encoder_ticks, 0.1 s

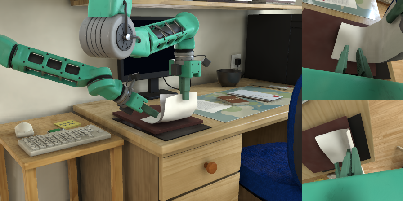R joints 25 -36 13 120 136 122 -19, 223 -349 93, -3 -3 -100, -75 -66 4, 2. L joints -73 -30 47 54 124 30 52, 233 -247 42, 54 -63 -56, -76 -65 0, 22. Torso joints 385. Base. Camera -870 -393 360, 96 14 -23, 14 -99 0
2327,1636,2200,3416,3591,3436,1837,2,1220,1706,2583,2666,3454,2388,2639,22,385,0,0,2048

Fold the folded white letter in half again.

2327,1636,2200,3416,3590,3436,1838,0,1224,1703,2581,2670,3449,2388,2644,22,385,0,0,2048
